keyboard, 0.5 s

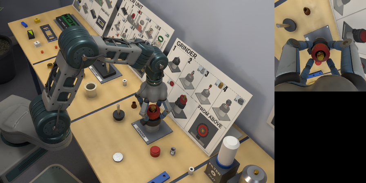R 62 929 822, 0 100 0, 82 0 -58, 70, tips 0 -44 157, 45 0 157, 0 45 157, -45 0 157. Base. Camera 1845, 0 71 71, 100 0 0

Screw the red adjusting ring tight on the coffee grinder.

> r1 q63
